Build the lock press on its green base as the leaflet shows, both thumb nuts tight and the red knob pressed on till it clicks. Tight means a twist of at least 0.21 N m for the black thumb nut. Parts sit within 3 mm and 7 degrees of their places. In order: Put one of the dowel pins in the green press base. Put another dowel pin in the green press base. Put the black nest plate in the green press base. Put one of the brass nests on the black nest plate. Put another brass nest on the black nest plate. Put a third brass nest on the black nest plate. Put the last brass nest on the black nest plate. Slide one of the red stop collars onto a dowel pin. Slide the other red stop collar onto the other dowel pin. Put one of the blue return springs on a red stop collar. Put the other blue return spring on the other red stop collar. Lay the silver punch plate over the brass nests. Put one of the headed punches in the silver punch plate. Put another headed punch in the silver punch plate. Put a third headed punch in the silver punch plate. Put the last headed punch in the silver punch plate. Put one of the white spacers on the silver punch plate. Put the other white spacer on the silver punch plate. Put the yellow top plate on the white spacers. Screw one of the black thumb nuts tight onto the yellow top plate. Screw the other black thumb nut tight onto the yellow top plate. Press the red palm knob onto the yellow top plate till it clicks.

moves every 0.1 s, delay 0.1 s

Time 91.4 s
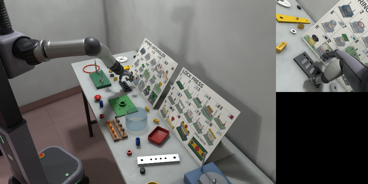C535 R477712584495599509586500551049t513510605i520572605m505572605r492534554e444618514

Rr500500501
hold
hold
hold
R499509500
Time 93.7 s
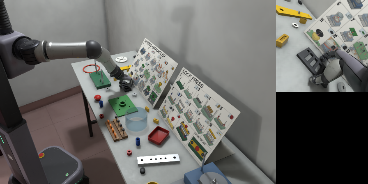C535 R477720584495599509587500550060t513503604i520575605m505575605r492534555e444623518

hold
Rt500504500i500497500m500498500
Rt500506500i500495500m500495500
Rt500506500i500495500
Rt500505500i500495500m500495500
Rt500505500i500495500m500495500
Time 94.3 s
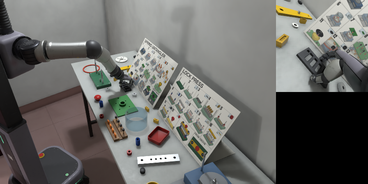C535 R477720584495599509587500550051t513508604i520571605m506572605r492534555e444623518

Rt500505500i500495500m500495500
Rt500505500i500495500m500495500
Rt500499500i501500500m500495500
Rm500495500
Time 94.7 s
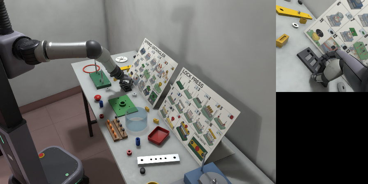C535 R477720584495599509587500550044t513510604i520567605m506566605r492534555e444623518

Rt500501500i500499500m500499500
Rt500508500i499496500m500498500r500500499
Rt501514499i499493500m500496499r500500497
Rt501517498i499493499m499494498
Rt501515498
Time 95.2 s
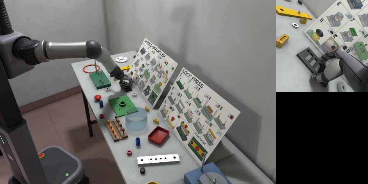C535 R477720584495599509587500550041t513512605i520566605m505565605r492534553e444623518

Rt501516498i499492499m500492499r500500498
R500498500m500493499r500500498
R499496500r500500498
R499490500
R499482500r500500498
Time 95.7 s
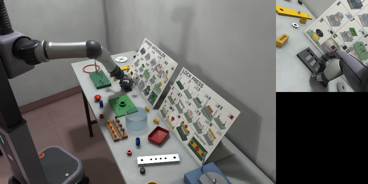C535 R477719584495599509587500550041t513512605i520566605m505565605r492534551e444622517

R499475500
R499471500
R499476500t500515497r500501498
hold
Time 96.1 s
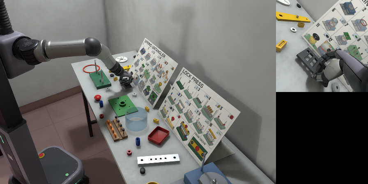C535 R478711584495599509587500550041t513512605i520566605m505565605r492534549e444617515

R498493500
hold
R499498500t501515498i500492499r500501499
hold
R499494502
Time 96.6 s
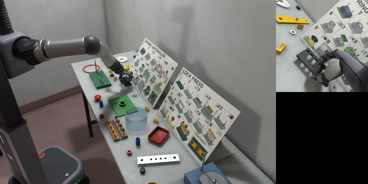C535 R477710584495599509587500550041t512512604i520566605m505565605r492536547e444616514

R496484508
R491477519
R482479537e497491524
R475486552501501499500e495496537
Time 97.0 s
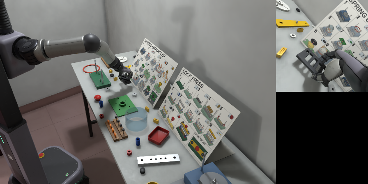C535 R476705589495599509587500550041t512512604i520566605m505565605r492536547e443613517

R470492561e492500548
R464494561e490503550
R455493554
R445492539
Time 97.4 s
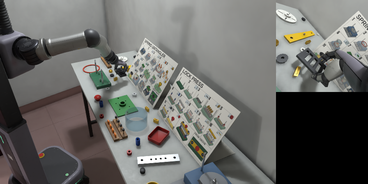C535 R465703608496599510587499549041t512512604i520566605m505565605r492536547e440613532

R437492518501500500500
R433492498501501500500
R432493483
R437498477501501500500
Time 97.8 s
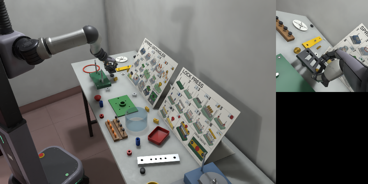C535 R445701611496599510588499548041t512512604i520566605m505565605r492536547e439611536

R450509480
R466516486e501512503
R482515493
Rt502515498
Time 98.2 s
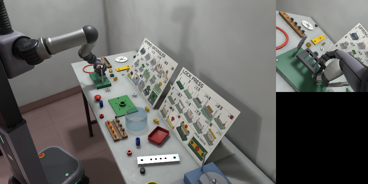C535 R432704605496599511588498548041t512512604i520566605m505565605r492536547e439613537

hold
hold
hold
hold
hold
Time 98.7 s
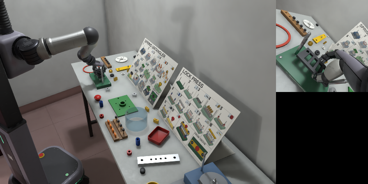C535 R432705605496599511588499548041t512512604i520566605m505565605r492536547e439613537

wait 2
R499500500
R499502499501500500500
R499504499
R499506499
R500506499
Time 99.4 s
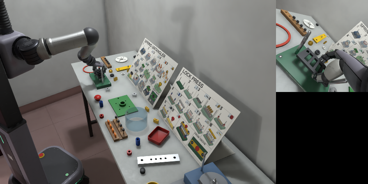C535 R432706605495599512588498548041t512512604i520566605m505565605r492536547e439614537

R499507500
R499507500
R498507500
R499506500
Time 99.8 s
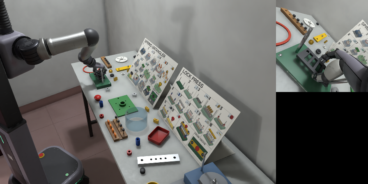C535 R432709605495599512588498548041t512512604i520566605m505565605r492536547e439616538

R499506500
R499507500
R499507500
R499507500
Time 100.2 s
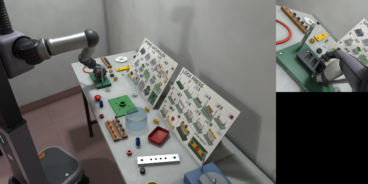C535 R432711605495599512588498548041t512512604i520566605m505565605r492536547e439617539

R499506500
R499506500
R499506500
R499505500
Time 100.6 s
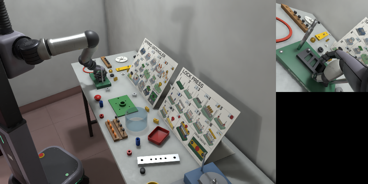C535 R432714605495599512588498548041t512512604i520566605m505565605r492536547e438619539

hold
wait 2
Rt501509499i499495499m500496499
Rt500502500i500499500m500499500
Rt500499500i500501500m500501500
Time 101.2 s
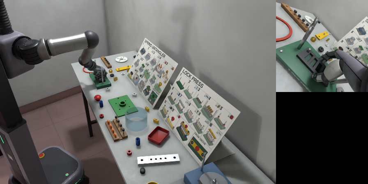C535 R432714605495599512588498548042t512511604i520566605m505565605r492536547e438619540

Rt500498500i500503500m500503500
Rt500497500i500504500m500504500
Rt500494500i500506500m500508500r500499501
Rt500495500m500508500r500499504
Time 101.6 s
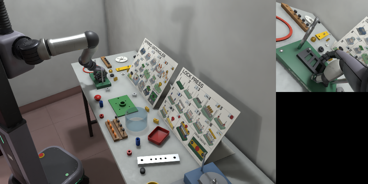C535 R432714605496599512588498548049t512508604i520571605m505568605r492536547e438619540

Rt500497500m500508500r500498505
Rm500506500r500498505
R499500500t500501500r500499505
Rm500503501
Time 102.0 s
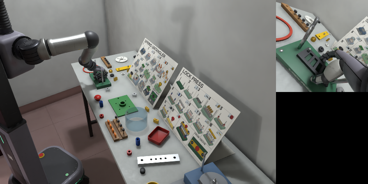C535 R432714605496599512588498548057t512505604i520573605m506575605r492533553e438619540

hold
R499494500m499501501
R500480501m499500501r500500501
R506469501500498500500m500498500
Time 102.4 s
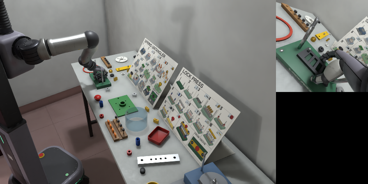C535 R432712605495599512588498548057t512506604i520573605m505576606r492533555e438618539

R518468503498492499500m500497500
R531477504496485497500
R542487505495479496500e503486485
R548494506494476496500e502490489
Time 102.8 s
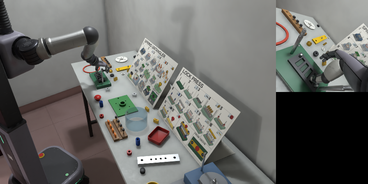C535 R442705606497600507579498561055t512506604i520573605m505574606r492533555e439611535

R550497506494475496500
R546501506495477496500
R535511505496482497500
R523518503498488498500
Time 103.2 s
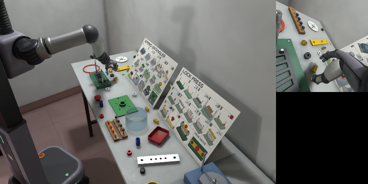C535 R455705607499600502564500577055t512506604i520573605m505574606r492533555e439609535

R511516501
R505509500
R501502500
hold
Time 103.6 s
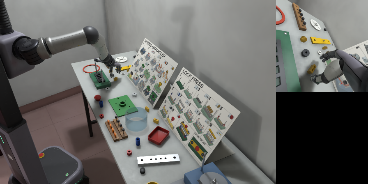C535 R458710608500600501559500580055t512506604i520573605m505574606r492533555e439612536

hold
Rm500499500
Rt500497500i498503500m500493498
Rt500492500i496509500m499477488
Rt501487499i495513499m499468472
Rt501486499i495512498m500472463
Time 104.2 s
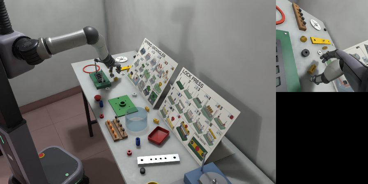C535 R458710608499600501559500580055t512499604i517582606m504552594r492533555e439612536

Rt500490499i496507498m501484472
Ri498503499m501495487
Ri499501500m501499493
Rm500500495
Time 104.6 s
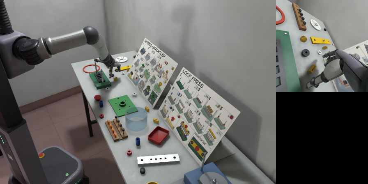C535 R458710608499600501559500580060t513490603i513589604m505537567r492533555e439612536

hold
Rt500504501i499498500
R499507500499500499500t500515501i499491501
R499517500t500516501i499488501
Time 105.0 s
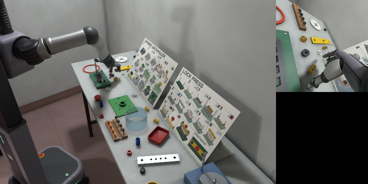C535 R458710608500600501559500580055t513494604i513586604m505537562r492533555e439613536

R499523500t500513500i500485501
R500522501t500511500i500486500
R499515500t500507500i500493500
R499508500t500504500i500499500
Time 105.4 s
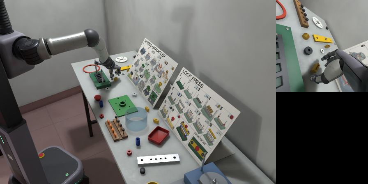C535 R458717608500600500559500580031t513510604i512569605m505537562r492533555e439618538

Rt500504500i500496500
Rt501517498i502482498m500500498r500501498
Rt500499500i500498500m500499500r500501500
Rt500498500i500502500
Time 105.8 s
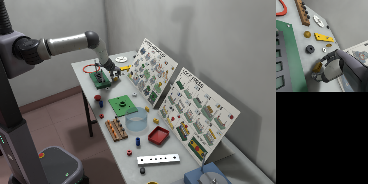C535 R458718608500600500559500580016t513519604i513559605m505537561r492534554e439619538

Rt499496501i499499501m500500501r500500501
Rt500499500i500496500
Ri500495500
Rt500499500i500494500
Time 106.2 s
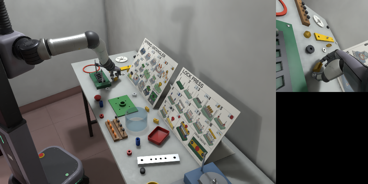C535 R458718608500600500559500580021t512514605i513561605m505536562r492534555e439619538

hold
Ri500495500
Ri500494500
Ri500494500
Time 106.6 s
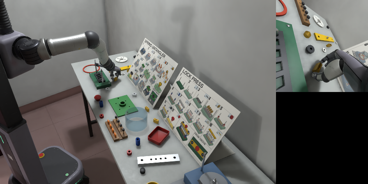C535 R458718608500600500559500580020t512513605i513556606m505537562r492534555e439619538

Ri500494500
Ri501493500
Rt501506499i501495498
Rt501511499i501492497m500500498r500500498
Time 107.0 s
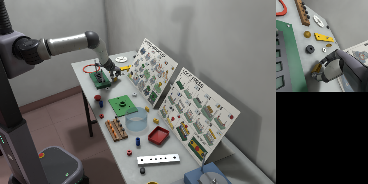C535 R458718608500600500559500580018t512512605i513550606m505537562r492534555e439619538

Rt501513498m500500497
Ri502491497r500500497
Rm500500497
Rm500500497r500500498
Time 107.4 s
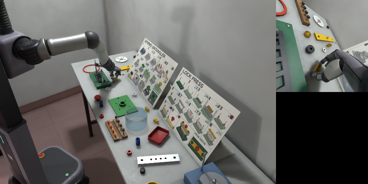C535 R458718608500600500559500580016t513515604i514551606m505537559r492534553e439619538

R499497500i501490497r500500498
R499489500
R499479500m500500497r500500498
R499472500e500478493
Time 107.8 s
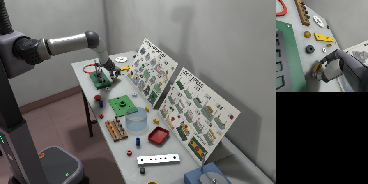C535 R458716608500600500559500580016t513515604i513551606m505537557r492534551e439617538

R499470499r500500498e499476494
R499477499m500500498r500501498e499482495
Re499489498
hold
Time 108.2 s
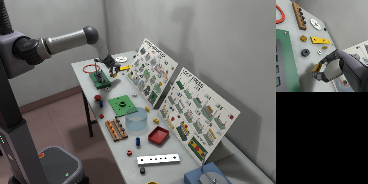C535 R458708608500600500559500580016t513515604i513551606m505537554r492535548e439611536

Rm500501499r500501499
hold
hold
R487496503500506499500
R475493506500511499500
